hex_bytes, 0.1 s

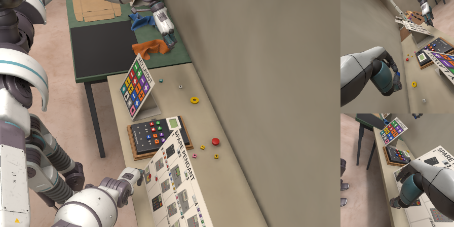R -136 1217 699, 2 100 6, 37 -6 93, 70, tips 21 13 153, 30 103 155, 6 104 155. L 17 1011 1334, 31 95 -7, -40 20 90, 4, tips 24 -40 133, 28 -72 135, 9 -56 78. Base. Camera 2094, 1 74 67, 100 -1 0

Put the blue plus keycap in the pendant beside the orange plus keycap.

80080080080080080069A8008008008008008008008008008967297A17D47CC739FFF800800800800800800800800800800800800
